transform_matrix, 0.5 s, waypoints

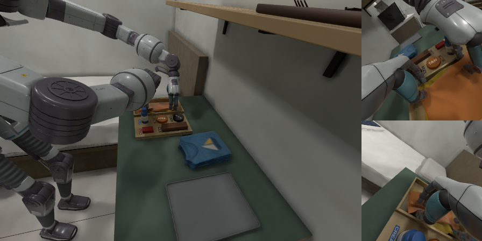R 548 282 57, 0 1 -100, -27 96 1, 22, tips 22 37 153, 34 79 155, 9 79 155. L 701 332 59, 0 -1 -100, -27 96 -1, 22, tips 21 -37 153, 34 -79 155, 9 -79 154. Base. Camera 725 -548 590, 4 81 -59, 100 1 8
right matrix: -0.964 -0.266 0.004 0.548 -0.266 0.964 0.007 0.282 -0.006 0.005 -1.000 0.057; gripper: 0.022; thumb: 0.022 0.037 0.153; index: 0.034 0.079 0.155; middle: 0.009 0.079 0.155
left matrix: -0.962 -0.273 -0.003 0.701 -0.273 0.962 -0.007 0.332 0.005 -0.006 -1.000 0.059; gripper: 0.022; thumb: 0.021 -0.037 0.153; index: 0.034 -0.079 0.155; middle: 0.009 -0.079 0.154
base: 0.000 0.000 0.000

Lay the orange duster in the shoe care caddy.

right matrix: -0.964 -0.265 0.003 0.549 -0.265 0.964 0.006 0.278 -0.004 0.005 -1.000 0.124; gripper: 0.023; thumb: 0.022 0.036 0.153; index: 0.034 0.080 0.155; middle: 0.009 0.080 0.155
left matrix: -0.961 -0.275 0.001 0.702 -0.275 0.961 -0.007 0.329 0.001 -0.007 -1.000 0.126; thumb: 0.022 -0.037 0.153; index: 0.034 -0.080 0.155; middle: 0.009 -0.079 0.155
